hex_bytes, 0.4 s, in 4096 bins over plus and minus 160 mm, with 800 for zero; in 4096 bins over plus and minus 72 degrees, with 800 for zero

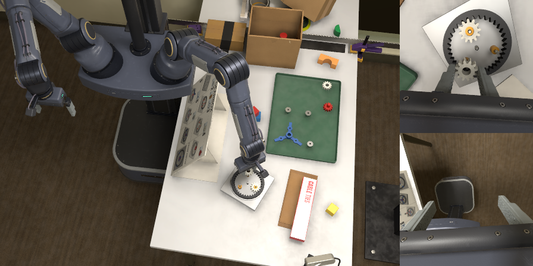R -537 1353 766, 0 100 0, -99 0 13, 110. L 126 1717 687, 0 100 0, -89 0 -45, 39. Base. Camera 1792, -3 90 44, 100 4 0

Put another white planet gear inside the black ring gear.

80080080080080080000081580B85982C7CE800BCA800800800
